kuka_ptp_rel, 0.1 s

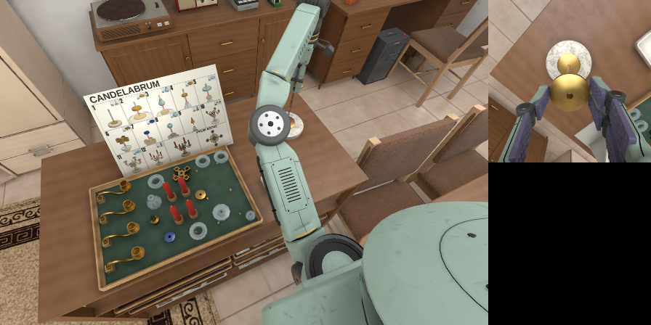R joints -10 115 79 51 76 114 82, 798 -196 236, -1 0 -100, -78 63 1, 53. Torso joints 616. Base. Camera 211 206 763, 52 -19 -83, -32 -95 2

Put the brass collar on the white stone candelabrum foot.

PTP_REL {A1 -0.21, A2 -0.39, A3 0.08, A4 0.62, A5 0.07, A6 -0.39, A7 -0.29}
GRIP(47.2)
